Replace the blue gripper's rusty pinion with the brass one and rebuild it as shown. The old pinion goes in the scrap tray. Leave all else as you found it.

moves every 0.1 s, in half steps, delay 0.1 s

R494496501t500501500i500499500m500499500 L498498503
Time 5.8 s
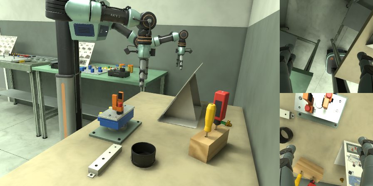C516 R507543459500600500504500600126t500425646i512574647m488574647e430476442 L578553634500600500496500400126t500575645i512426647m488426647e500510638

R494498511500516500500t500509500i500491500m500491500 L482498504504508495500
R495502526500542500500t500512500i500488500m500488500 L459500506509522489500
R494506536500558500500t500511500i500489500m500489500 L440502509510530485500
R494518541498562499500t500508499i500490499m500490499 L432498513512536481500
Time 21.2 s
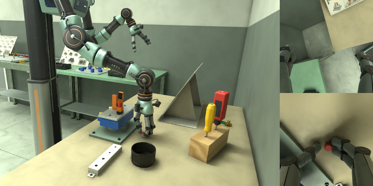C516 R510597445500600500562500421022t500480645i512519647m488519647e439506460 L504517607547588500439533428126t500575645i512426647m488426647e414514615

R495436496500468500500
R493422492500442500500
R484416485499428502500
R474416482500424503500
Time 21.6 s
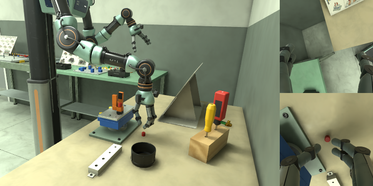C516 R510585444500600500578499438022t500480645i512519647m488519647e433507456 L504517607547588500439533428126t500575645i512426647m488426647e414514615

R458420485502420501500
R448428492502420501500
R438432502502420501500
R435438512502422501500
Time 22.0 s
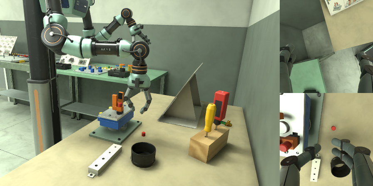C516 R502568441500600499600500492022t500480645i512519647m488519647e422506446 L504517607547588500439533428126t500575645i512426647m488426647e414514615

R433448521500424500500
R436460526500430500500
R451486523500444503500
R470508515500460503500
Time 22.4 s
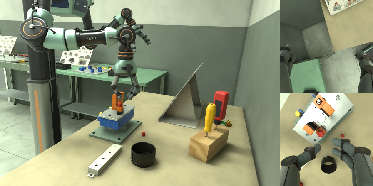C516 R489557445501600499589499546022t500480645i512519647m488519647e409502437 L504517607547588500439533428126t500575645i512426647m488426647e414514615

R487514507502480501500
hold
hold
R497498500500500500500
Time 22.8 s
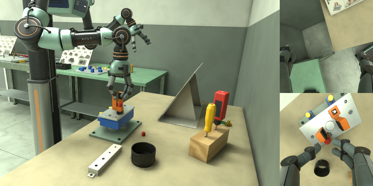C516 R485558447500600500578500562022t500480645i512519647m488519647e406502437 L504517607547588500439533428126t500575645i512426647m488426647e414514615

R497500500
R497510500
R497522500
R497524500
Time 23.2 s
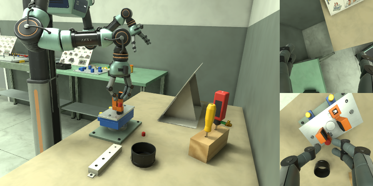C516 R485560446500600500578500562022t500480645i512519647m488519647e406502437 L504517607547588500439533428126t500575645i512426647m488426647e414514615

R497522500
R499520502
R499518502
R497510500
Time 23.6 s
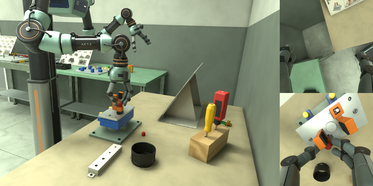C516 R485565446500600500578500562022t500480645i512519647m488519647e405504440 L504517607547588500439533428126t500575645i512426647m488426647e414514615

hold
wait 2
Rt500505500i500494499m500495500
R499498502
Rt500505500i500494500m500495500
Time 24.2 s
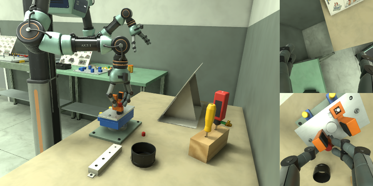C516 R484566446500600500578500562020t500481645i512518647m488518647e405504441 L504517607547588500439533428126t500575645i512426647m488426647e414514615

Rt500505500i500495500m500494500
Rt500505500i500495500m500495500
Rt500505500i500494500m500494500
Rt500502499i500497499m500498499
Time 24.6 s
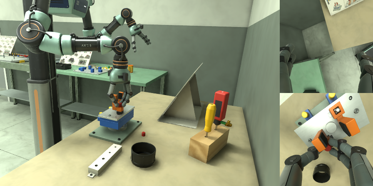C516 R485566447500600500578500562008t500487646i512512647m488512647e405504441 L504517607547588500439533428126t500575645i512426647m488426647e414514615

Rt500507496i500494497m500494497
Rt500512494i500490495m500491495
Rt500514493m500490495
Ri500490496m500490496
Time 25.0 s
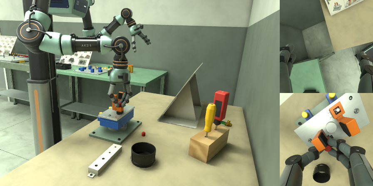C516 R485566446500600500578500562005t500488645i512510646m488510646e405504441 L504517607547588500439533428126t500575645i512426647m488426647e414514615

hold
hold
R499484502
R498470499
R496466489
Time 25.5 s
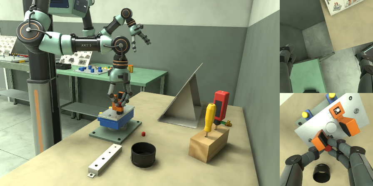C516 R485566446500600500578500562005t500489645i512510647m488510646e405504441 L504517607547588500439533428126t500575645i512426647m488426647e414514615

R490476474500498500500
R475508447500490500500
R459538419500484500500
R441558410500482500500
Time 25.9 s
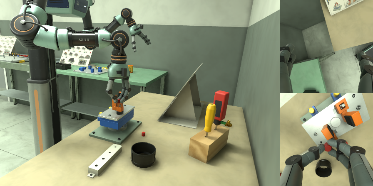C516 R482562440500600500577500564004t500489644i512510647m488510646e403498432 L504517607547588500439533428126t500575645i512426647m488426647e414514615

R430568417500482500500
R420576440500480500500
R417580460500480500500t500512495i500489495
R432576483500484500500
